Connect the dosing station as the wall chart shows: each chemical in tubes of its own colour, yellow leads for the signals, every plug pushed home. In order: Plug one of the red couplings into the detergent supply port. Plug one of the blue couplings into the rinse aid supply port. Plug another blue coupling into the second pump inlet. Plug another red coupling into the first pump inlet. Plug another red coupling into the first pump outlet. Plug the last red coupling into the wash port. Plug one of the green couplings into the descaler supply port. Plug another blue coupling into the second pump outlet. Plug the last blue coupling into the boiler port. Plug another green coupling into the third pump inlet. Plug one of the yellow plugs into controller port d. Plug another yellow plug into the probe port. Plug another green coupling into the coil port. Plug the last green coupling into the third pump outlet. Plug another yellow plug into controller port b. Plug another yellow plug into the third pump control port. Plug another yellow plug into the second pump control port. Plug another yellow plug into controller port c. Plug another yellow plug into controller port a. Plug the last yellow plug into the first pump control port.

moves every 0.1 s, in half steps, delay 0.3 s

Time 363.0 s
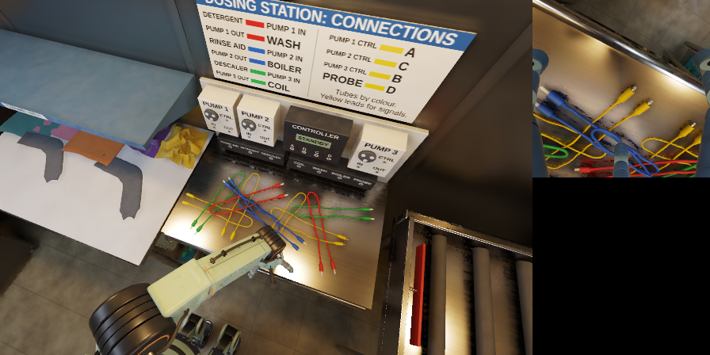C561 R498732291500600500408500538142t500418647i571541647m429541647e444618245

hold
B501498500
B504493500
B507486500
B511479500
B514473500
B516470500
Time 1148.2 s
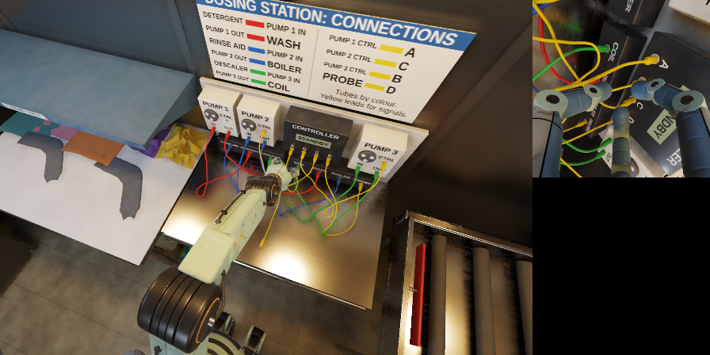C561 R514698364533568566536427558023t500481646i517510647m483510647e464614252

R484508471473478486500
R484508473473478488500
R486508471473476488500
R486510471473476490500
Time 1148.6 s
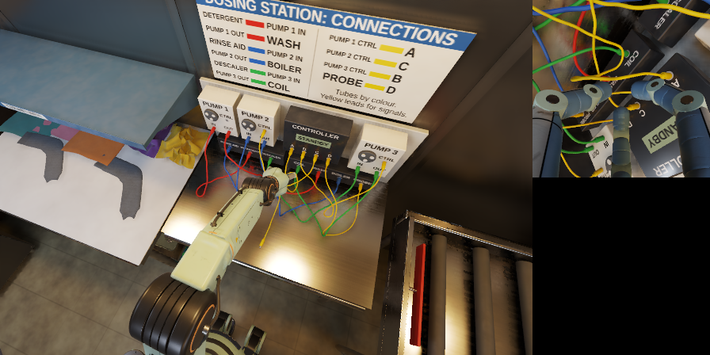C561 R511699357531576556517437576023t500481646i517510647m483510647e463613249

R486510473475478492500
R491506483484486497500
R499502494494494499500
hold
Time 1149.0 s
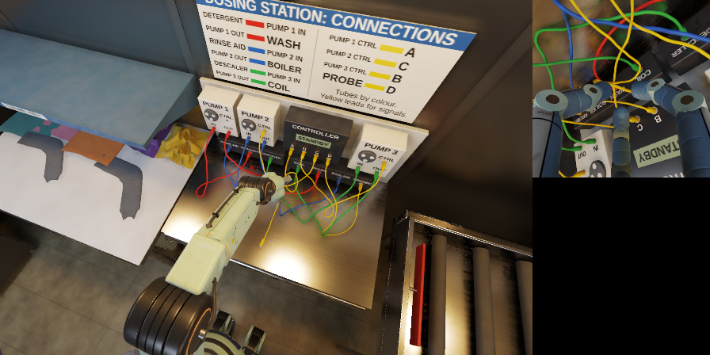C561 R508702350529584546497453588023t500481646i517510647m483510647e462612248

hold
R495508490488490497500
R490514479476478494500
R488516473474474496500
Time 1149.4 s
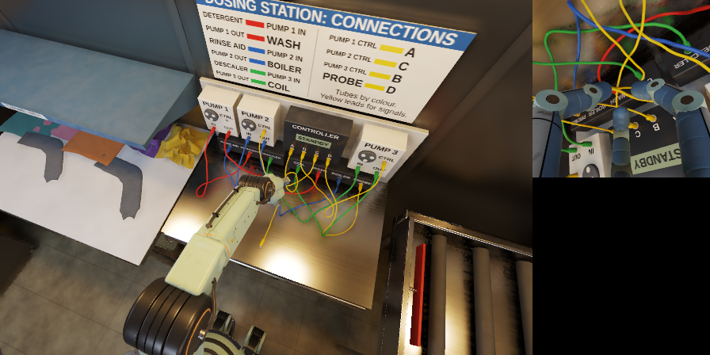C561 R508702348528586543492457590023t500481646i517510647m483510647e462612248

R488516471474474498500
R488516473474474498500
R486518473474472500500
R486518473474472500500
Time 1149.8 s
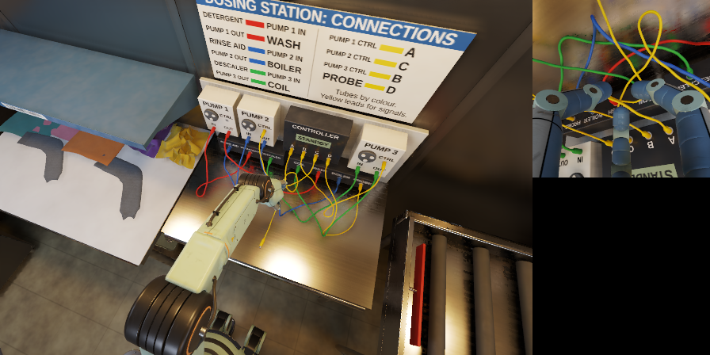C561 R505705343524591533477472593023t500481646i517510647m483510647e462612248

R488518473476472502500
R488522475476472504500
R488524475475472506500
R490522477475472506500
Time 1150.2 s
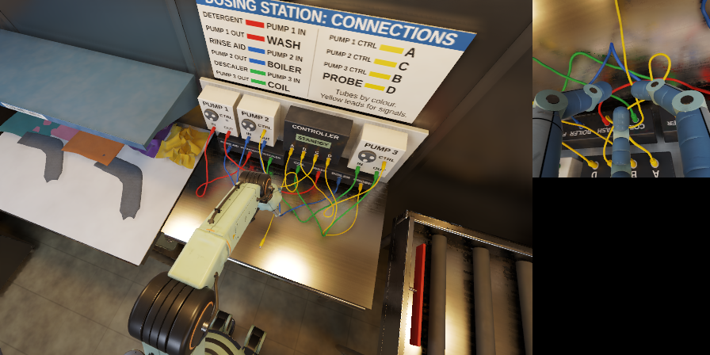C561 R502709337520596520457490590023t500481646i517510647m483510647e462613250

R490522475475470508500
R490524477477472510500
R490526479477472510500
R492526479477472512500
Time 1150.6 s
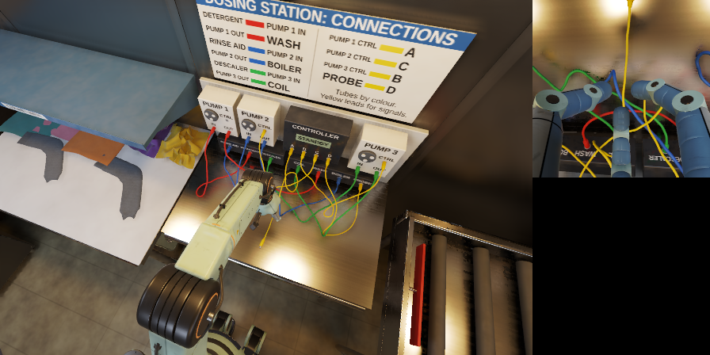C561 R500714331513599505438504579023t500481646i517510647m483510647e464615253

R492526479479472514500
R492526479479474514500
R492526479479474516500
R492528481480474518500
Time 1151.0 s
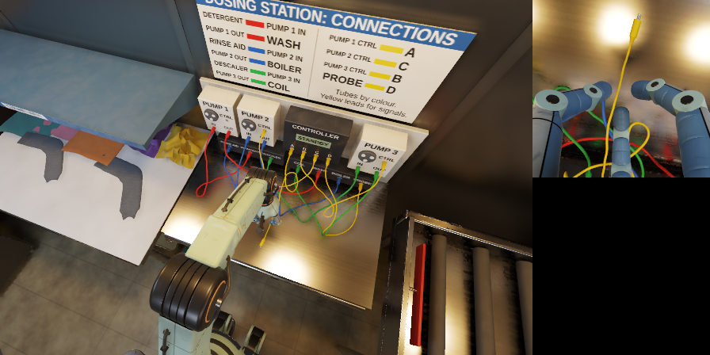C561 R497720326504599490422510562023t500481646i517510647m483510647e466618259

R493528485482474519500
R493528485482474521500
R493526485482474521500
R493528487482476523500
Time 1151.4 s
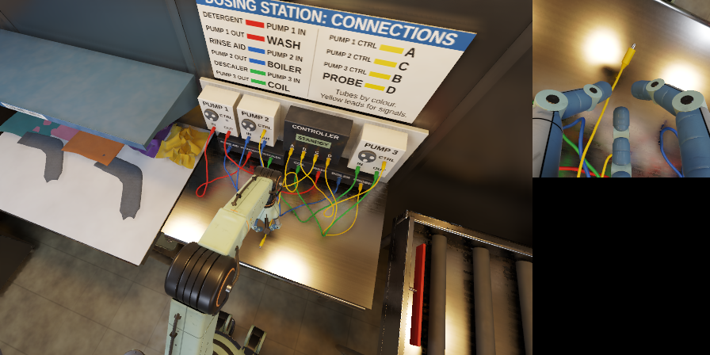C561 R495726321495597475410507544023t500481646i517510647m483510647e469623265

R493528489484476523500
R495526490486476525500
R497526488486476527500
R497526490488478527500
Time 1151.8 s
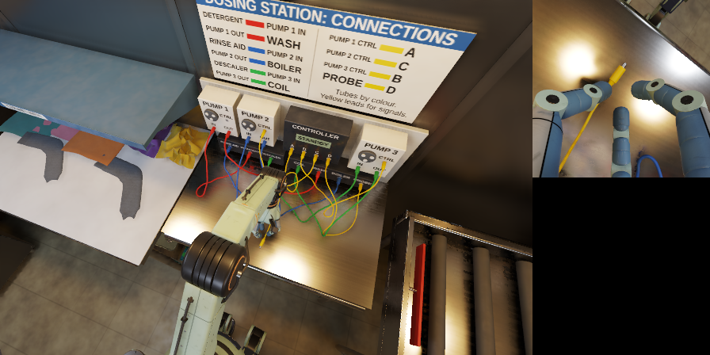C561 R493732318486591460403496525023t500481646i517510647m483510647e472630272

R499524494490482523500
R499522494492484519500
R499520494493488515500
R498524496493494509500
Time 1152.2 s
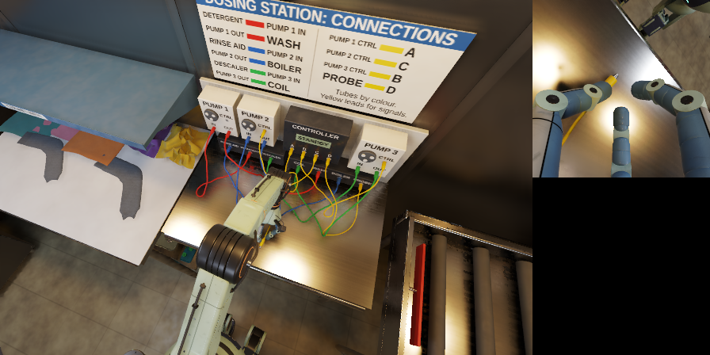C561 R492737315477583449403478509023t500481646i517510647m483510647e476639278

R500526498496498506500
R500516500
hold
R500500500
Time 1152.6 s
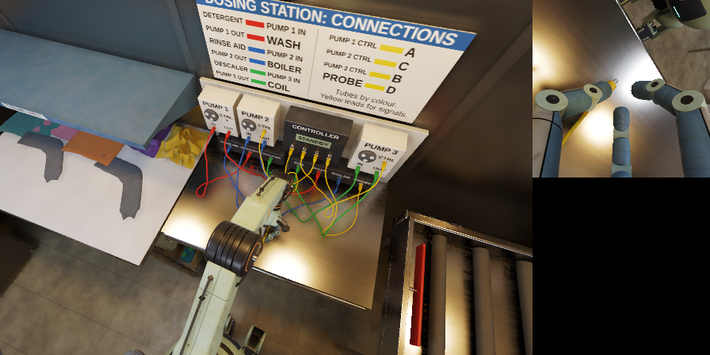C561 R492742314473577442405469503023t500481646i517510647m483510647e479646283

hold
R500502500
R500510500
R502520498
R502522498
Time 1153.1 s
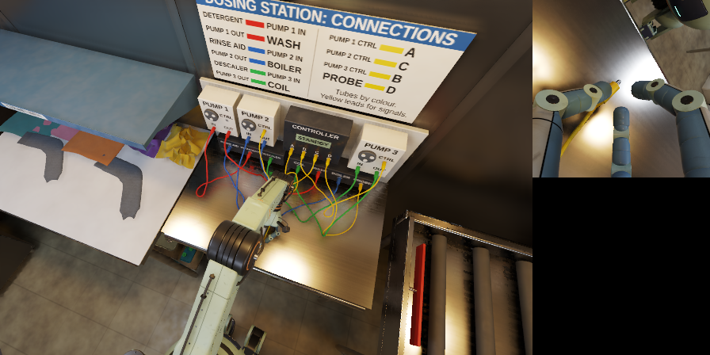C561 R492743314472577442405468503023t500481646i517510647m483510647e479647284

R500518498
R500514498
R500510498
hold
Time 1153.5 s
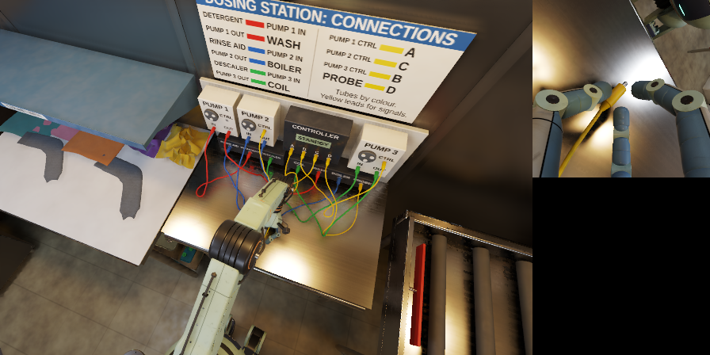C561 R492747313472577442405468503023t500481646i517510647m483510647e480649285

hold
Rt500498501
hold
Rt500503501i496497500m504498500
R498502500
R496504500t500504500i495497500m504497500
R496504500t500501500i499500500m501499500
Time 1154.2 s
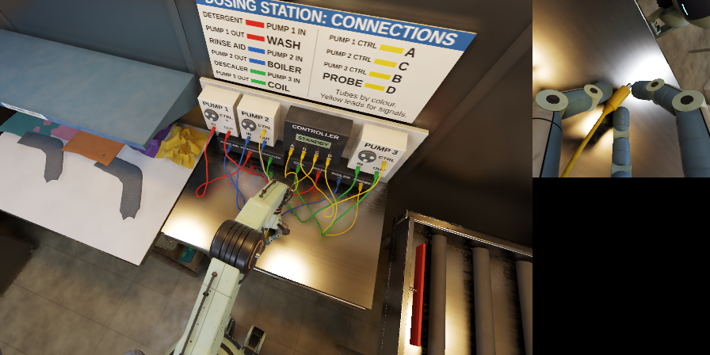C561 R492749313472577442405468503023t500481646i517510647m483510647e480650285

R498506500t500503498i495498497m505497497
Rt500506497i492496495m508495495
R498506500t500505498i493496496
Rm506494496
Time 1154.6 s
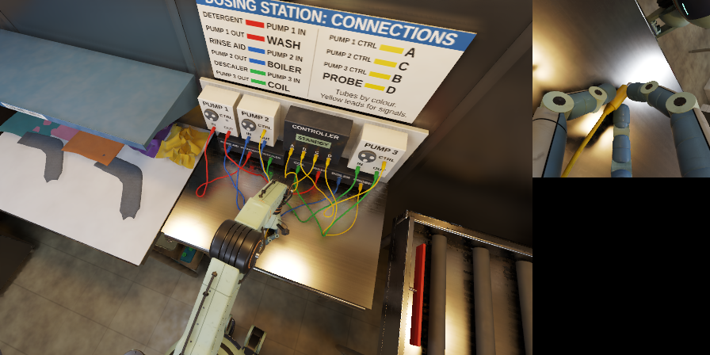C561 R492749313472577442405468503014t500485646i513507647m487508647e480650285

Rt500503499
Rm506493497
hold
R498502502
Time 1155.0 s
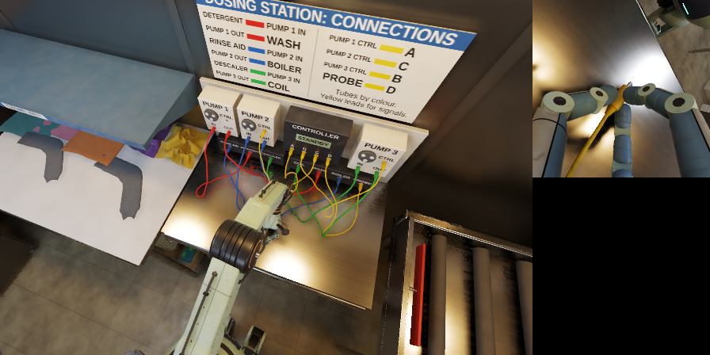C561 R492749313472577442405468503009t500487645i509505644m488509646e480650285

R500498504502502498500
R503494508504504496500
R507488515506504495500t500503499i498500500m504494497
R510488521506504495500t500503499i502502502m502494498
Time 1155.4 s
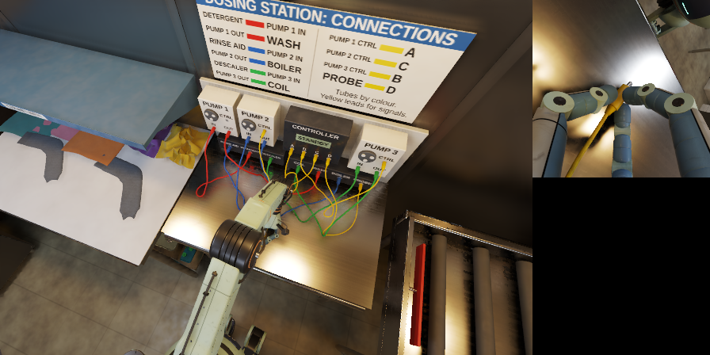C561 R491749313472577442405468504009t500487645i509505644m488508646e480650285

R512490527507504493500
R515492531509504493500t500503499i502501501m501496498
R515498531509504493500t500502499
R516502529507504493500i501500500
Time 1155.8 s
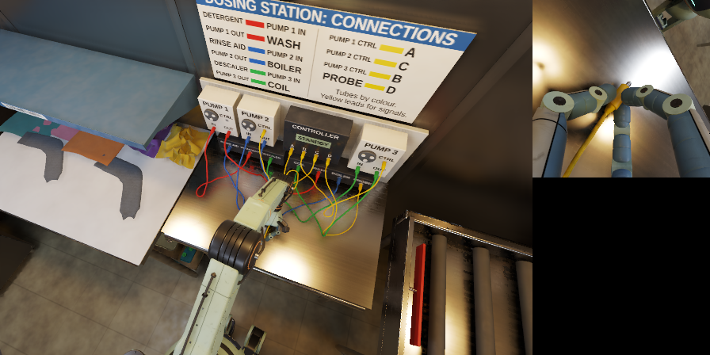C561 R493747317474580446404472505009t500486646i508505644m488507646e480649284

R514504525507504493500
R510506519506504495500
R505506512506502495500
R501508506506502495500
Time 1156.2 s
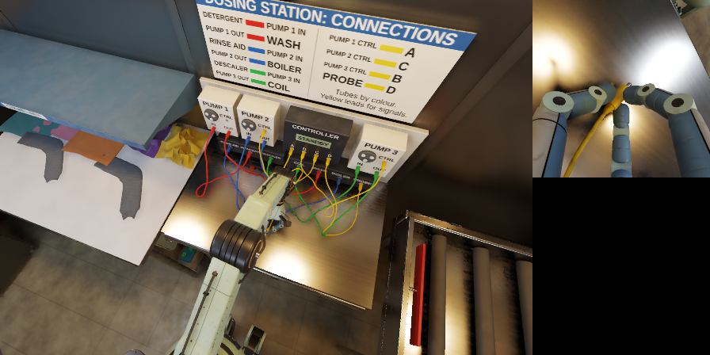C561 R497747324477585452403477507011t500485646i509506645m488507646e480650285

R500504502
Rt500503499m501497499
hold
hold
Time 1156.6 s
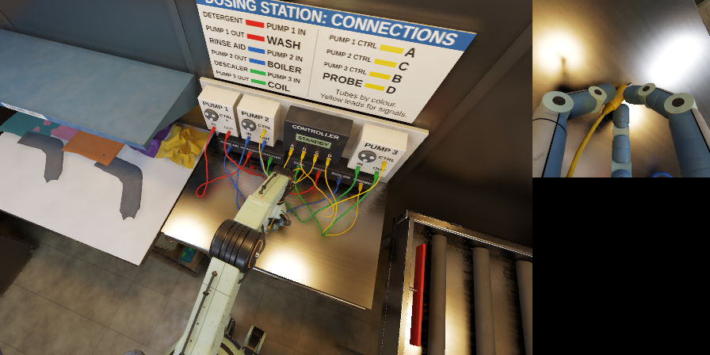C561 R498749327479587456402481508011t500485646i510506645m488507646e480650285

Rt500501499m501498499
Rt500499500m501500500
R500502500t500497500i502501500m498501500
Rt500497500i503502500m497501500
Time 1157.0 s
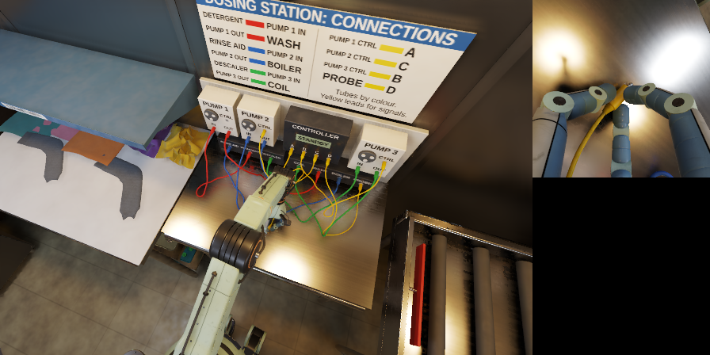C561 R498748327479588456402481508011t500485646i510506645m487507646e480650285

Rm497501500
Rt500498500i503502500
Ri503502501
R500502500i504502501
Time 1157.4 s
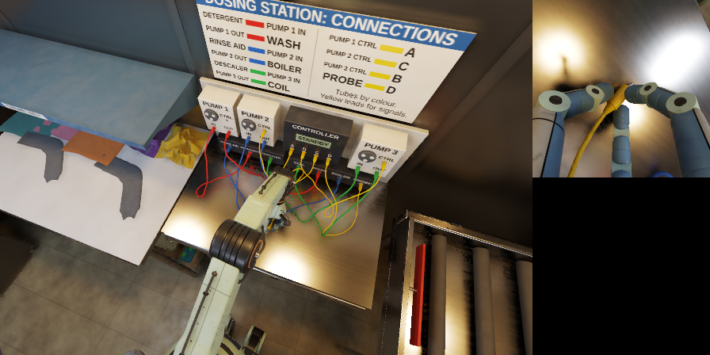C561 R498749327479588456402481508016t500482646i511507645m485508646e480650285

Rm499501500
Ri502501501
Rm499501501
Rm499501501
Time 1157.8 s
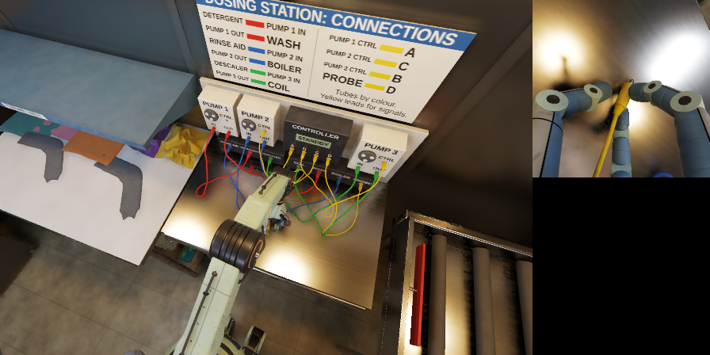C561 R498749327479588456402481508020t500481646i515509645m484509646e480650285

hold
R500502500500496502500m498501501
R498502500500488504500
R496500500502482504500
R496500500502482504500
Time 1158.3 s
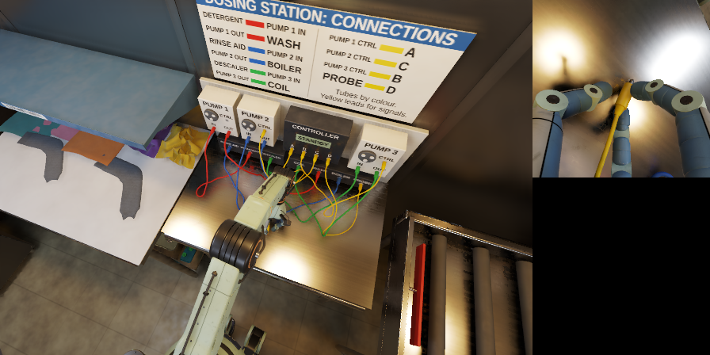C561 R498749327479588456402481508022t500481646i516510646m484510646e480650285

R496500500502484504500
R496500500502486504500m498500501
R498500500500490502500
R498500498500492502500
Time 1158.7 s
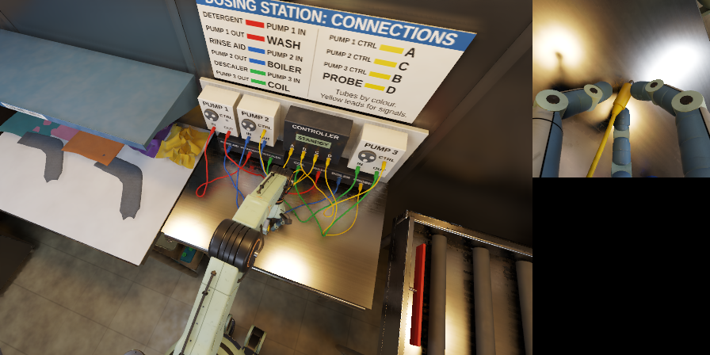C561 R497749327482587455403478497022t500481646i516510646m484510646e479650286

hold
R500500500
hold
hold
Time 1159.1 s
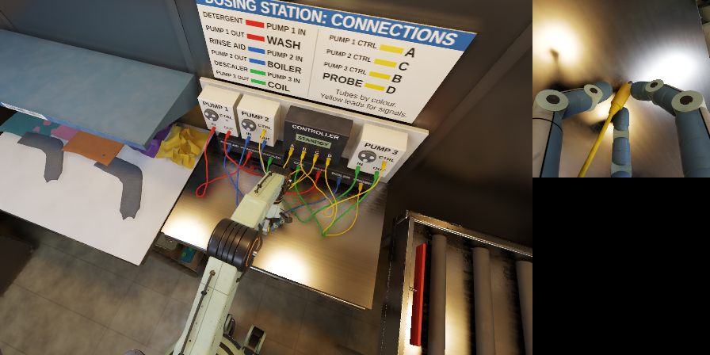C561 R497749326484587454404476488022t500481646i516510646m483510647e478650286

hold
hold
hold
Rt500504501i496498501m505497500
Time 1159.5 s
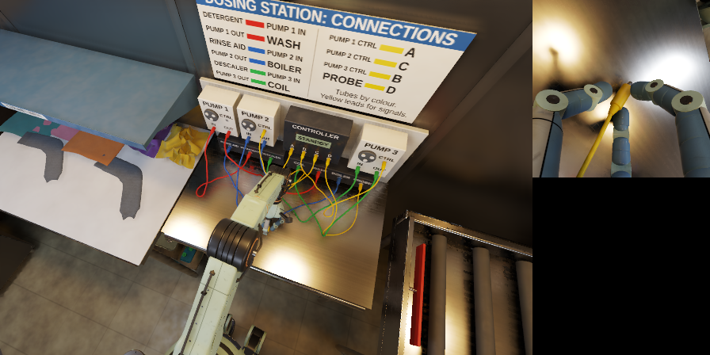C561 R497749326484587454404475488023t500481646i516510646m483510647e478650286

R500502500t500504500i496498500
R500502498t500505500i496497500m506497499
Rt500503499i496498498m504498498
Rt500504498i495497497m506497497
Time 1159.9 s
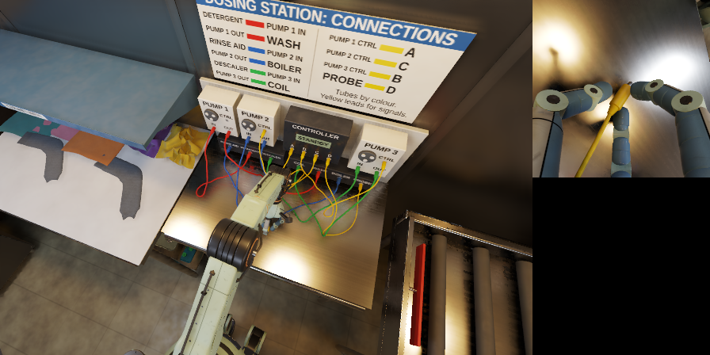C561 R497749326484587454404475488021t500482647i516509647m483509647e478650286

Ri495497497
Rt500504498
hold
Ri495497498m505497497
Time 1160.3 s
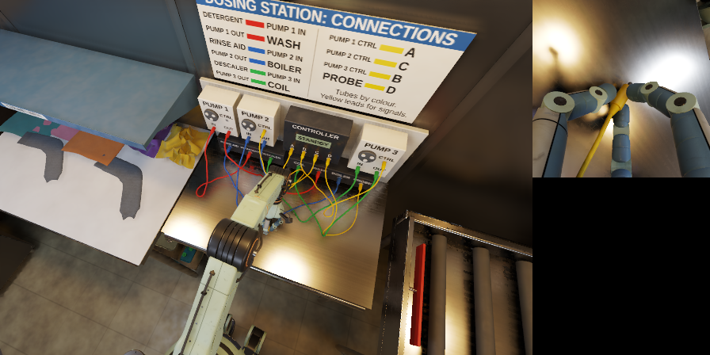C561 R497749326484587454404475488012t500486646i512507646m488507646e478650286

Rm505496497
hold
hold
R500494500504506500500t500504498
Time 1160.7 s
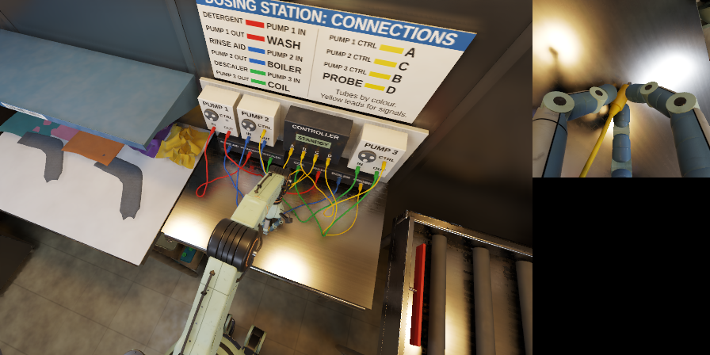C561 R497749326484587454404475488011t500486646i512507646m489507646e478650286

R500486498508512501500
R500478498512518501500
R500472500514524503500
R498468500516528503500
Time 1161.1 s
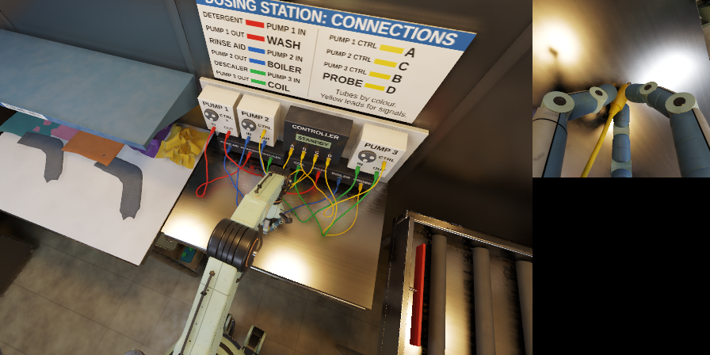C561 R497748326483588455404475489010t500486646i511506646m489507646e478649285

R498462500518530504500t500503499i498499499m504496498
R496458502518530504500
R496456502520532504500m503496498
R494458501520534504500
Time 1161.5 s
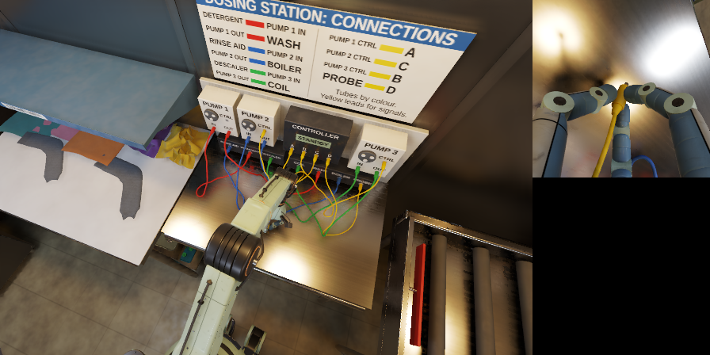C561 R496743326475591468403474503009t500487646i510506645m489507646e479641279

R490458503518532506500
R489456507518532506500
R491454509520532504500
R489456509520532504500
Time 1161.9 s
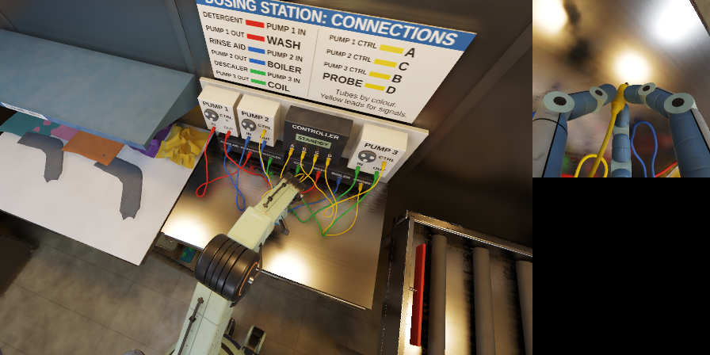C561 R495734327467594489407470523010t500486646i510506645m489506646e478631269

R485456509520532506500
R481456512520530506500t500504498i499500499
R479454516520532506500
R476454520519532508500
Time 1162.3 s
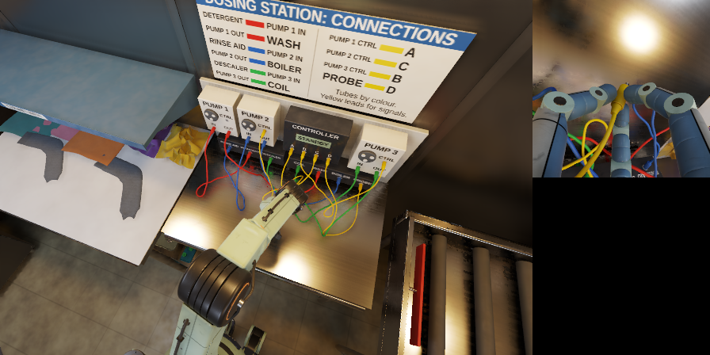C561 R493724330464593511416463540010t500486646i510506645m488506646e475622259

R474454522519530508500
R474454526519528508500
R471454530519530510500
R469454533521530510500
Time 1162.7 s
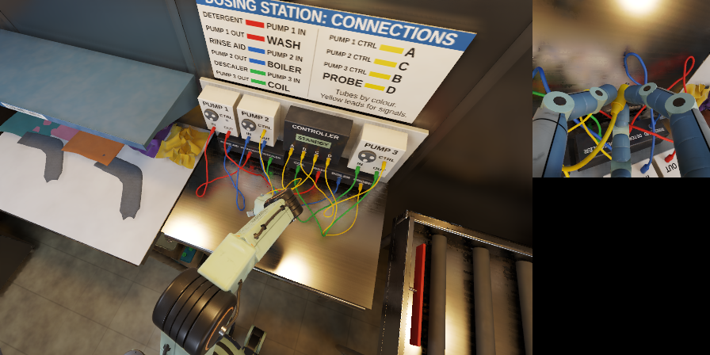C561 R488714334465588533429452553010t500487646i510506645m488506646e469615250

R467456535521530510500t500504498i500499500m504495497
R464458541519530514500
R462460547519530516500
R459462553517530515500
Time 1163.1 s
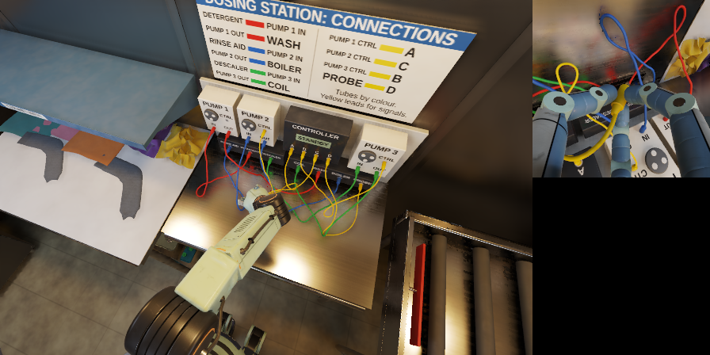C561 R482703341470579553445440559010t500487646i510506645m488506646e463610243

R462468549515528515500t500505498i498498500m505495497
R475482530509516509500t500506497i497498499m506495496
Rm506494496
Rt500505498i499499499m505495497
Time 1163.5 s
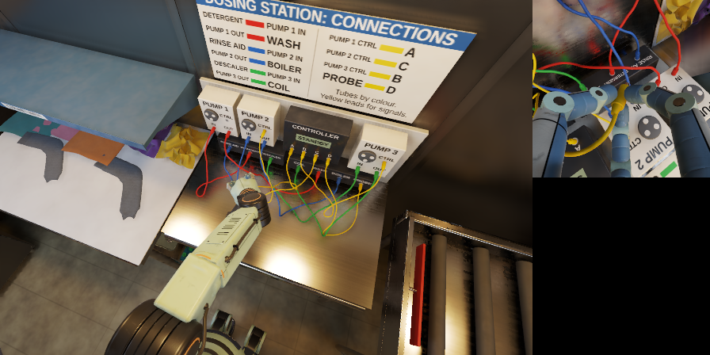C561 R474694352476568569467427560010t500487646i511506645m488506646e459608239

R502500500502500502500t500504498i500499500m504496498
R500500500
hold
hold
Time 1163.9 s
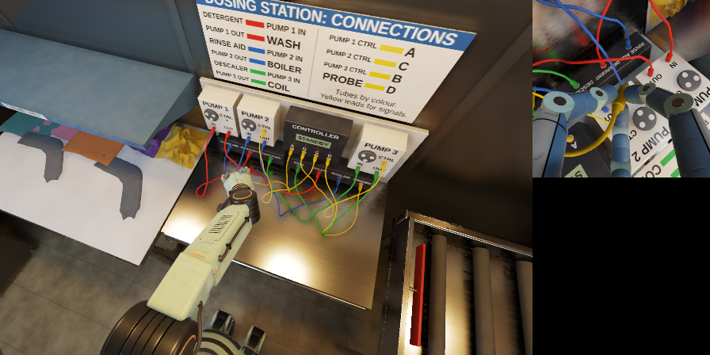C561 R471692356479565573474424559009t500487645i510506645m489506646e458608239

R486492519504508504500
R470482546509522513500
R461478561508530519500
R460482563506530521500t500505498i498498499m505495497
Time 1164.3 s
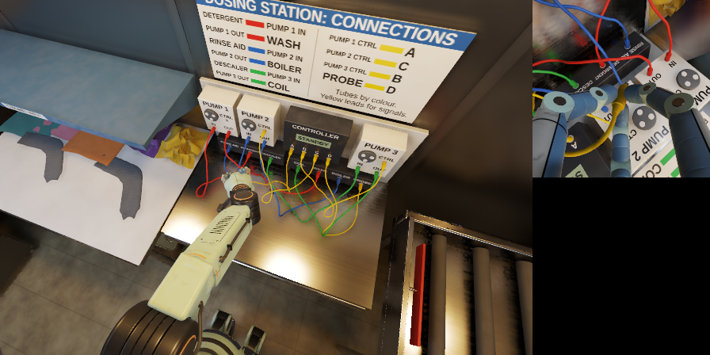C561 R471692356478564574475423559010t500487645i511506646m488506646e458608239

R465486561506530521500i497498498m506494496
R465488561504530522500t499506497
R469490558502530522500
R473492554502530522500
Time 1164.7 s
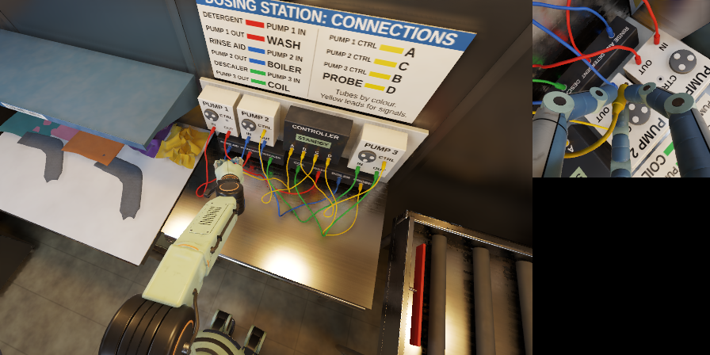C561 R464688368486558580496419558009t500487645i511506646m488506646e456609243

R478496550504530522500i498498499m507495496
R480498550504530522500
R484500547504528520500
R488502541504524518500t499505498i499498499m506495496
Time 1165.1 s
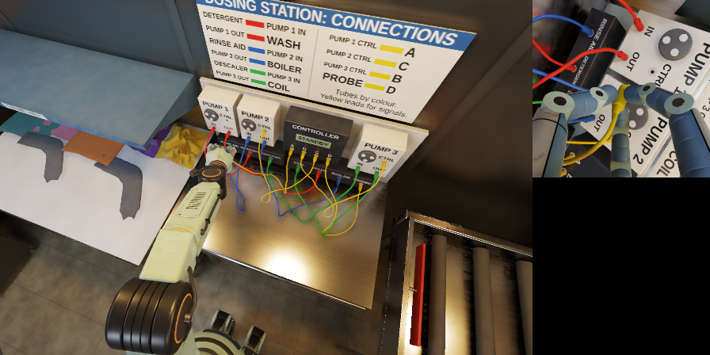C561 R457686380495555584522419554009t500487645i510506645m488505646e454612250

R491502537506524519500t500504498i500499500m504496497
R491504537508528521500
R493504538508530521500
R493504538506530521500i499499499m505495497
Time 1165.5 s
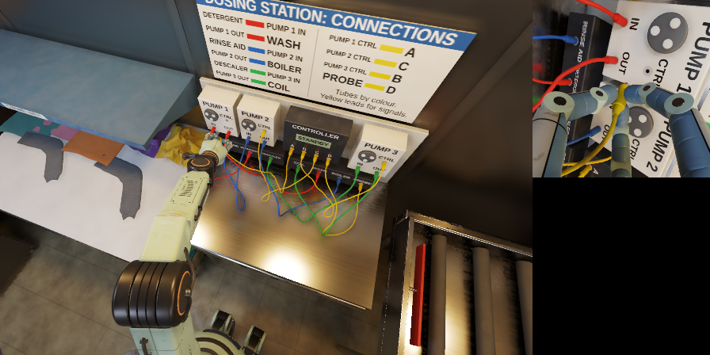C561 R454687390505553585546423545009t500487645i510506645m489506646e452616259

R497506534506530521500
R499508530508530521500
R500506528506528521500
R500504526506528521500
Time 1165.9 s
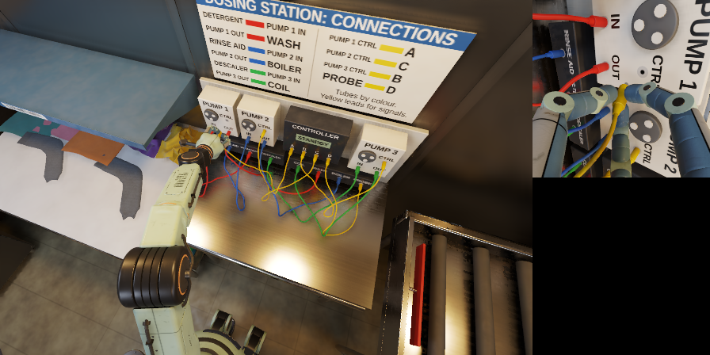C561 R452688398515550585566430529009t500487645i511506646m489506646e449621266

R502506524504526518500
R502506518505522516500
R503502514503518512500
R503500510503514508500
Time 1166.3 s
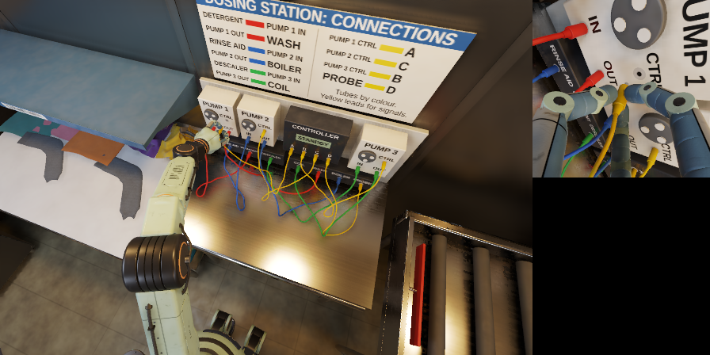C561 R453689405526550583581442510009t500487645i511506645m489506646e446626272

R501500508501508506500
R500502504502504504500
hold
R500500500500500500500
